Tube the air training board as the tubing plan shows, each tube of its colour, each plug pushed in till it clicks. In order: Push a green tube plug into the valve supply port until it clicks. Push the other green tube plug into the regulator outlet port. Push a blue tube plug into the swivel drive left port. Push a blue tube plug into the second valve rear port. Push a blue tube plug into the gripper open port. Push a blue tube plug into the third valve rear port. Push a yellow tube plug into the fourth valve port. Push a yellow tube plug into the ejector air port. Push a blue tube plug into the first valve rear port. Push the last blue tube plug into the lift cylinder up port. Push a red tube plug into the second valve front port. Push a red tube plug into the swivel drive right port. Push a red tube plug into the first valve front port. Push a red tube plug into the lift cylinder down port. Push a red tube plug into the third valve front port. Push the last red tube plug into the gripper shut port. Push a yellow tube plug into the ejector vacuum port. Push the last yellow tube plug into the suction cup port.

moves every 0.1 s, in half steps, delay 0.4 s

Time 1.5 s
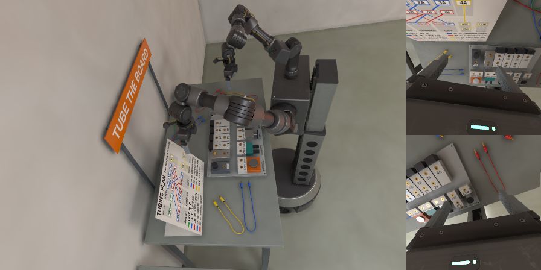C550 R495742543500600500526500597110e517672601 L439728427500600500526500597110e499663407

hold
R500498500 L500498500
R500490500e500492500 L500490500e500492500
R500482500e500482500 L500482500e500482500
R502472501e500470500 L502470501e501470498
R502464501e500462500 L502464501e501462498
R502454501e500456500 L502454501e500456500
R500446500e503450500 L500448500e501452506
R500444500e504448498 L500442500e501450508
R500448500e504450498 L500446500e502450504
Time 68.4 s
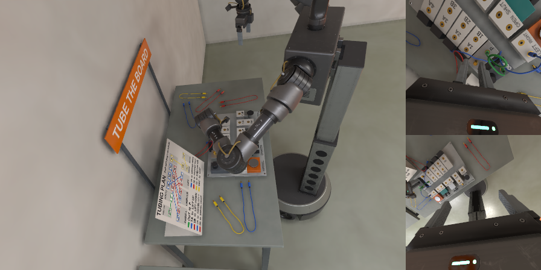C550 R518672543500600500543500590110e550603596 L465767456499597525541523411024e486702381

L447552570478560499500e456464645
L468566539488536499500e479484597
L488568513e493500552
L500560497500504500500
L502542497502500501500
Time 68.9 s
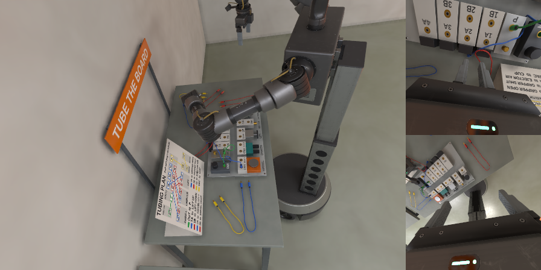C550 R518673543500600500543500590110e550603596 L451773477505600503483504402024e465690416

L504522501
hold
hold
hold
hold
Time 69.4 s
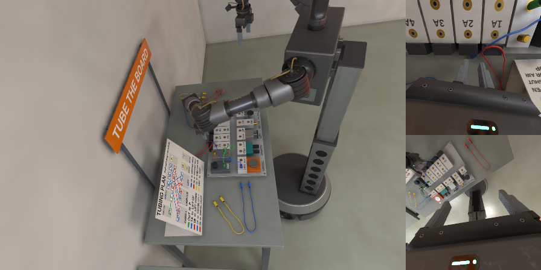C550 R518672543500600500543500590110e550603596 L448787480505600499472500404023e463691430

hold
L500500497
hold
hold
hold
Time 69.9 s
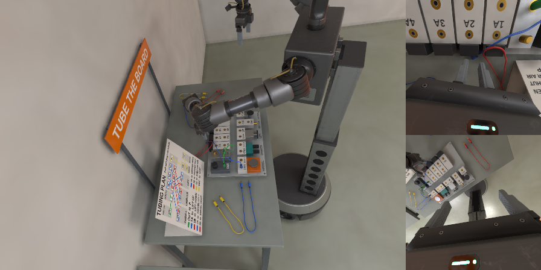C550 R518672543500600500543500590110e550603596 L448787480505600499472500404023e463691430

L501500498
hold
L501502498
L497514500499502502500
L493532500500504503500
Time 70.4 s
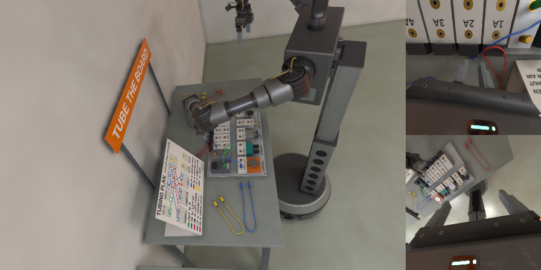C550 R518673543500600500543500590110e550603596 L448787480505600499472500404023e463691430

L494546498502504504500
L498550496502504504500
L503546500
L503540500500502503500
L503524500500502503500
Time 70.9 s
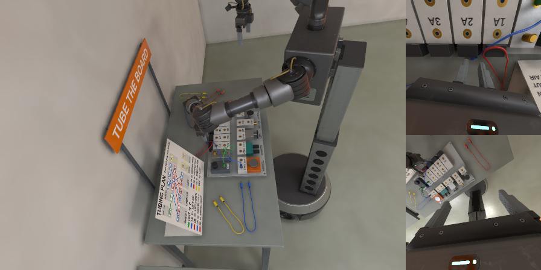C550 R518673543500600500543500590110e550603596 L447792479504600499470500404023e463694431

hold
hold
hold
hold
L503500500500500500477
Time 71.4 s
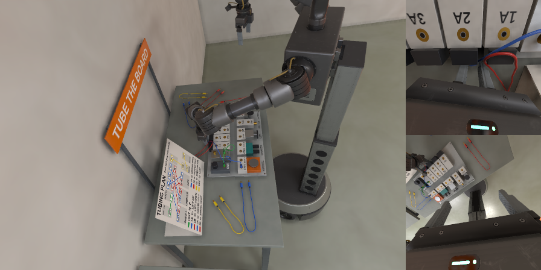C550 R518673543500600500543500590110e550603596 L447800479502600500469500405023e465698432

hold
hold
hold
hold
hold
hold
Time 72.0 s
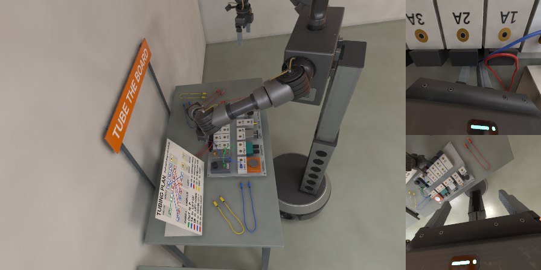C550 R518673543500600500543500590110e550603596 L447800479502600499469500405012e465698432

hold
L498480506504498501500
L492458511510496500500
L482428517524486498500
L480406517538472493500
L486388515547446480500
L504382515551424466500
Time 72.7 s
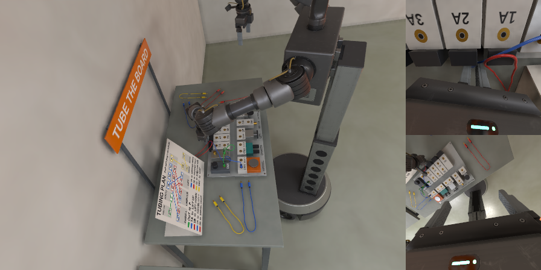C550 R518673543500600500543500590110e550603596 L447799479501600500469501405012e465698431

L540396507546414442500
L578420499537414425500e543504397
L606438492526418409500
L609452492515424406500
L581484489509430412500
